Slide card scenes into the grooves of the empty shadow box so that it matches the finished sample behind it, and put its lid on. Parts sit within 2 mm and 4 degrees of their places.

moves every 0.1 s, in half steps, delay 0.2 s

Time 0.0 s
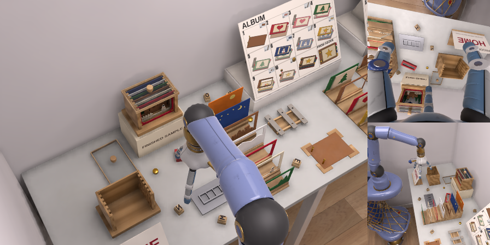C554 R509783414500600499402500481142t500418647i571541647m429541647e535701340

hold
B501498504
B505492515
B511483530
B516476544
B521469557
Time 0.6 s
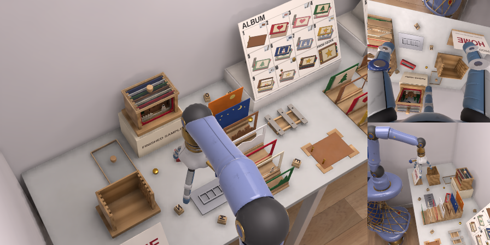C554 R507783415500600499403500476142t500418647i571541647m429541647e537701343

B525465566
B527461572
B528460573
B528461573
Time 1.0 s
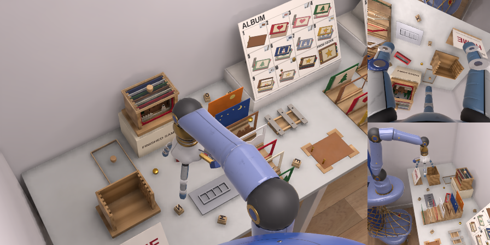C554 R500783420500600499409500459142t500418647i571541647m429541647e542701354

B526463569
B522467561
B518472551
B513480537
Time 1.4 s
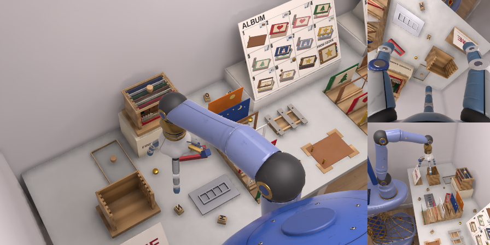C554 R492783424500600499419500441142t500418647i571541647m429541647e546701368

B508488522
hold
hold
hold
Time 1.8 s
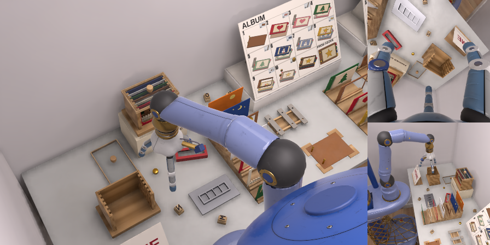C554 R488783425501600499424500435142t500418647i571541647m429541647e547701373

hold
R502500505500502500500t500502500i499499500m501499500
R506500508500506500500t500507500i494497500m506497500
R513502517500512500500t500512500i490494500m510494500
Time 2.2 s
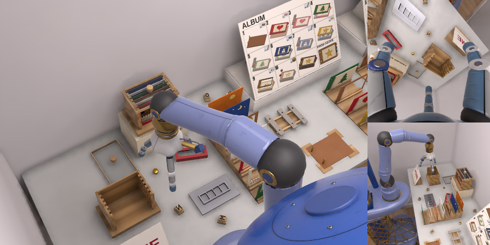C554 R489783425500600499423500436142t500419647i571541647m429541647e547701373

R518504526500516500500t500511500i490495500m510495500
R525504537500522500500t500509500i491495500m509495500
R531502545500528500500t500506500i491495500m509495500
R533502550500534500500t500505500i491495500m509495500
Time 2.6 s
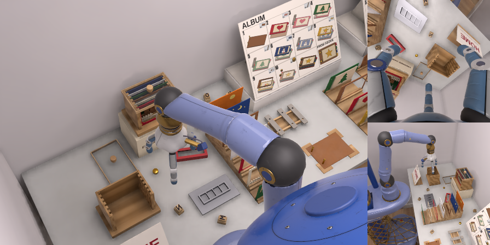C554 R492784430500600499416500445120t500432647i559534647m441534647e547701374

R535504551500534500500t500505500i491495500m509495500
R537506551500534500500t500506500i491495500m509495500
R537504551503536499500t500507500i491494500m509494500
R537502551503536499500t500508500i491494500m509494500
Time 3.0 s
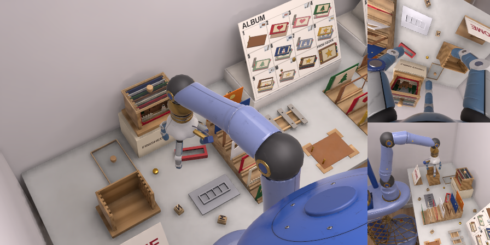C554 R500785440500600498405499468100t500439647i549528647m451528647e547702378

R535502551500534500500t500508500i490494500m510494500
R537502551500534500500t500508500i490494500m510494500
R537506551500536500500t500508500i489494500m511494500
R537506551502536501500t500509500i489494500m511494500
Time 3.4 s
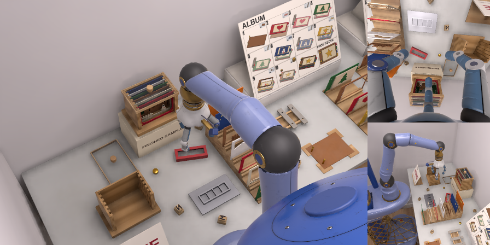C554 R508785451500600499400500493076t500448647i538521647m462521647e546704383

R536504553503536499500t500512500i494497500m506497500
R536502553501534498500t500512499i495497499m505497499
R536504553500534500500t500513500i496498500m504498500
R534504553502534501500t500503499i493496498m507496498
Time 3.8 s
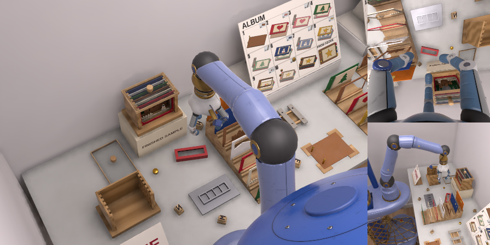C554 R515786462500600499402500519053t500461647i528516647m472516647e545706390

R537504551502536501500t500513496i480489492m520489492
R537508551500536500500t500504500i499500500m501500500
R539512552500534500500t500510498i491495497m509495497
R537514551503534499500t500498502i510505504m490505504
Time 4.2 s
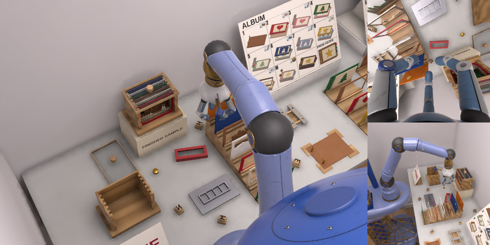C554 R523788473499600499410500544025t500473645i515509643m485509643e545709398

R536516549503536499500i507504502m493504502
R536520547500536500500
R535524546500534500500
R530524542502532501500
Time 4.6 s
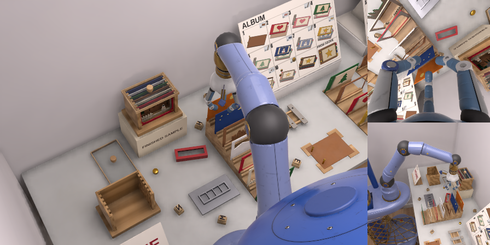C554 R530791483499600499425500566039t500472646i523514646m477514646e545714406

R528522540503530499500
R524520534503526499500
R517516525500520500500
R511510517500514500500
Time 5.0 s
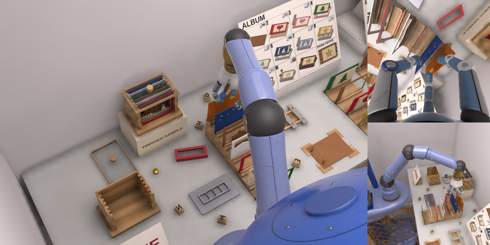C554 R536796491500600499441500581041t500471647i525514646m475514646e544719413

R509506510502508501500
R505504504
hold
hold
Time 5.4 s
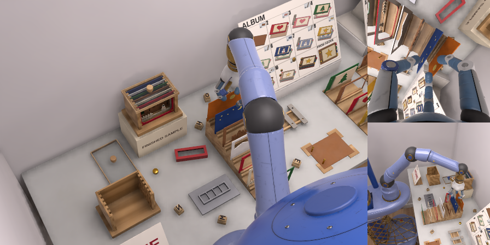C554 R538798494499600500447500585041t500471647i525514646m475514646e545721415

hold
R500504500
R502508501
R503516499
R501522498
R501528498
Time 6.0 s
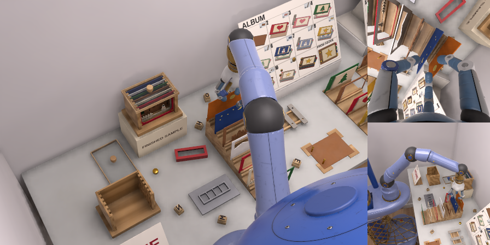C554 R538799494499600500447500585041t500471647i525514646m475514646e545721416

R501532498
R503530497
R503526497
R501518498
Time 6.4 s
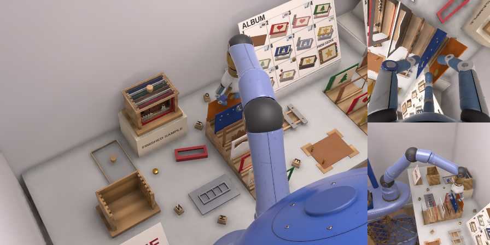C554 R538805493499600500447500585041t500471647i525514646m475514646e545722417

R500510500
hold
hold
hold
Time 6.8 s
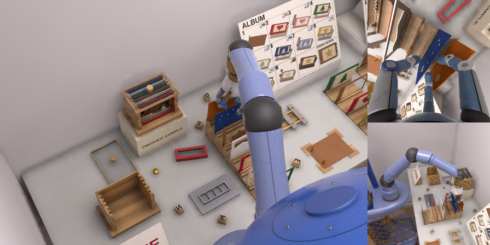C554 R539809493499600500447500585041t500471647i525514646m475514646e544722417

Rt500505500i496498500m504498500
hold
Rt500505500i496498500m504498500
Rt500505500i496498500m504498500
Rt500505500i496498500m504498500
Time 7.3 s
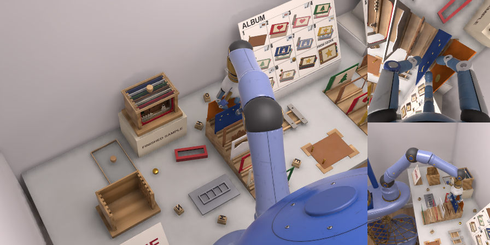C554 R539809493499600500447500585033t500476647i521513646m479513646e544722417

Rt500505500i496497500m504497500
Rt500505500i496497500m504497500
Rt500505500i496497500m504497500
Rt500505500i496498500m504498500
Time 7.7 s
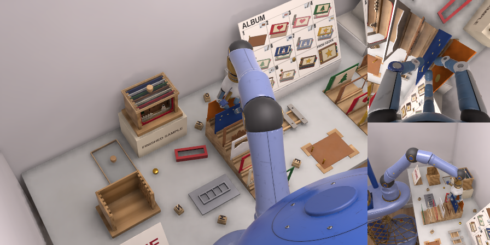C554 R539809493499600500447500585022t500482647i517510646m483510646e544722417

Rt500505500i496498500m504498500
Rt500505500i496498500m504498500
Rt500505500i496498500m504498500
Rt500505500i496497500m504497500
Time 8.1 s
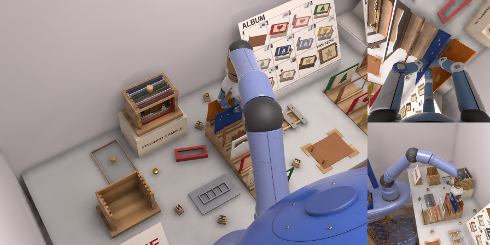C554 R539809493499600500447500585012t500488647i513508647m487508647e544722417

Rt500505500i496497500m504497500
Rt500500499i500499500m505497500
Rt500499499m505497499
R500502500m506496499
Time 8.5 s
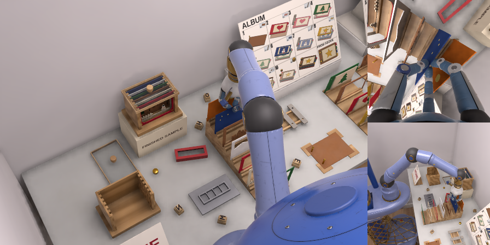C554 R539809493499600500447500585005t500491648i510506647m490506648e544722417

Rt500506498i494497497m504497497
Rt500512495i488493494m509494494
Rt500516493i483491490m513491490
Rt500515492i486490490m514489489
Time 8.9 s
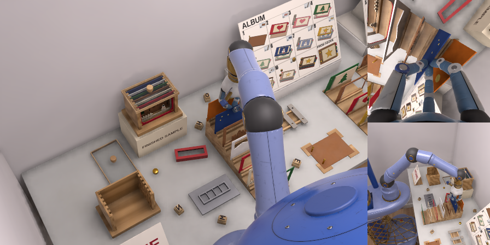C554 R539809493499600500447500585001t500491647i508505646m494505647e544722417

Ri487490491
Rt500513493
Rm513489490
R500496500
R498490499
R498482499i488489491m512488490
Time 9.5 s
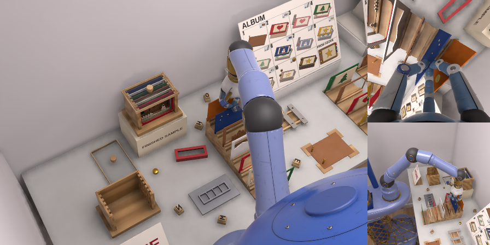C554 R539809493499600500447500585000t500492647i506505645m495505646e544722417

R501470498
R499458497
R495444496
R482440490
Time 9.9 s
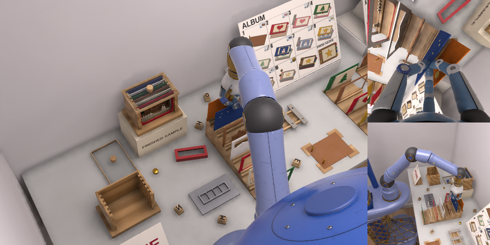C554 R538803493499600500447499585000t500492647i506505645m495505646e545721415

R464442475
R444454459t500514492i489489492
R432474446
R423490443i486491491m514490490
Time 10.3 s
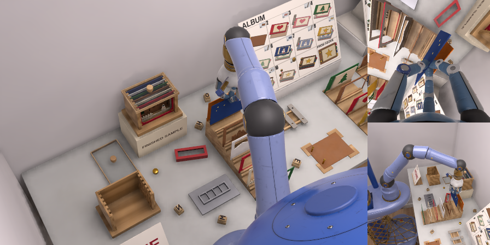C554 R531791488499600500447499585000t500492647i506505645m495505646e543716409

R418498443500498500500
R416500443
R420498440
R418498439499500502500
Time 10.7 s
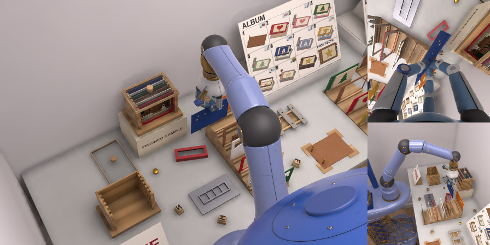C554 R514790476499600501446499584000t500492647i506505645m495505646e539712401

R417500441
R418502445
R418502443
R418500443501500503500
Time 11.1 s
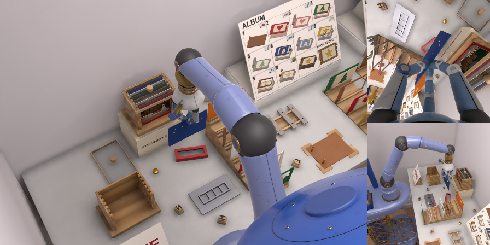C554 R497790463499600501446499584000t500492647i506505645m495505646e535710394

R418500443
R418500443
R416500443500498500500
R418498443
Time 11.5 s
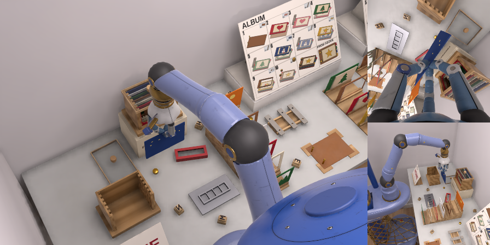C554 R479791451498600502446498584000t500492647i506505645m495505646e530710390

R417500441
R418502443
R420502444501500503500
R429506449
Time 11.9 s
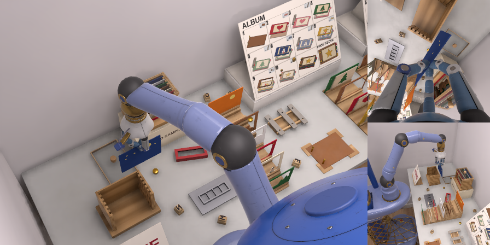C554 R461791439499600502446498584000t500492647i506505645m495505646e523712388

R441516456
R459528471
R478532486
R492530493
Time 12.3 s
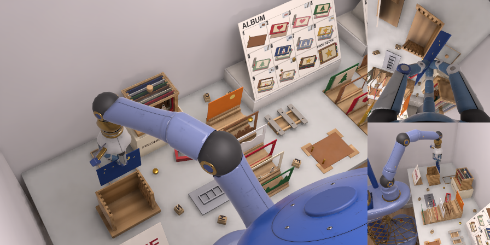C554 R449794430498600503446497584000t500492647i506505645m495505646e517715387

R501522498
R502514501
R502506501
hold
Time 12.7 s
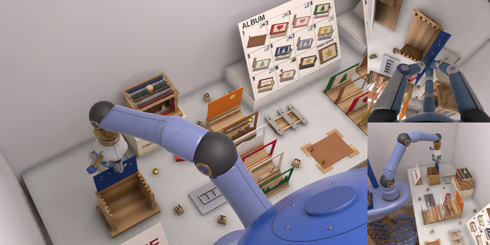C554 R448799429498600502446497584000t500492647i506505645m495505646e515716387

hold
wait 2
R500498500498500499500
R501498503
R501500504496500499500
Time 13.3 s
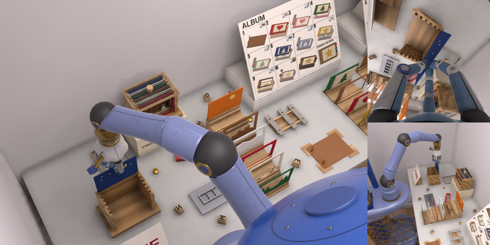C554 R448799429498600502446497584000t500492647i506505645m495505646e515716387

R501500503494500498500
R499498502492498497500
R499498504494498498500
R499500502494500498500
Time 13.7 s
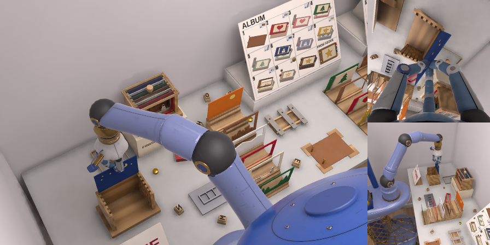C554 R448799429499600498445501584000t500492647i506505645m495505646e514717389

hold
hold
R502498501
hold
